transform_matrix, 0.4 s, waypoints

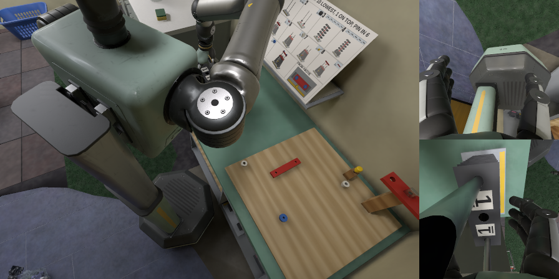R 490 82 1016, 0 0 -100, -86 51 0, 80, tips 0 -55 145, 23 43 147, 0 43 147, -23 43 147. L -22 362 470, -17 -12 -98, 96 -25 -13, 126, tips 0 76 145, 23 -74 147, 0 -74 147, -23 -74 147. Base. Camera -147 -371 1701, 43 28 -86, 57 -82 2
right matrix: -0.512 -0.859 0.002 0.490 -0.859 0.512 0.001 0.082 -0.002 -0.001 -1.000 1.016; gripper: 0.080; thumb: 0.000 -0.055 0.145; index: 0.023 0.043 0.147; middle: 0.000 0.043 0.147; ring: -0.023 0.043 0.147
left matrix: 0.227 0.959 -0.167 -0.022 0.961 -0.248 -0.121 0.362 -0.158 -0.133 -0.978 0.470; gripper: 0.126; thumb: 0.000 0.076 0.145; index: 0.023 -0.074 0.147; middle: 0.000 -0.074 0.147; ring: -0.023 -0.074 0.147
base: 0.000 0.000 0.000

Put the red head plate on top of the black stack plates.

right matrix: -0.512 -0.859 0.002 0.489 -0.859 0.512 0.001 0.083 -0.002 -0.001 -1.000 1.018; gripper: 0.079; thumb: 0.000 -0.051 0.145; index: 0.023 0.046 0.147; middle: 0.000 0.045 0.147; ring: -0.023 0.045 0.147
left matrix: 0.227 0.960 -0.167 -0.023 0.961 -0.248 -0.122 0.362 -0.158 -0.133 -0.978 0.470
